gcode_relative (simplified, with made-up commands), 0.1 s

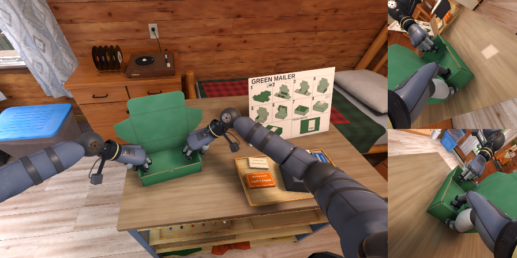R 537 -113 44, 13 10 -99, -6 99 10, 24, tips 15 28 124, 24 68 125, 6 67 125, -10 41 64, -21 40 58. L 522 107 39, 16 1 -99, 1 100 2, 3, tips 15 -40 125, 23 -59 125, 6 -57 123, -10 -44 55, -22 -42 51. Base. Head -12 46. Camera 126 -18 632, 68 -15 -72, -22 -98 0

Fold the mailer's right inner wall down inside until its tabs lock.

T1 G91 G1 X0.0 Y-0.5 Z0.9 A1.9 B-0.1 C0.5 S6.5
T1 M100 (thumb) 0.0 2.0 -0.1
T2 G91 G1 X0.0 Y0.0 Z0.0 A0.0 B0.0 C0.0 S0.0
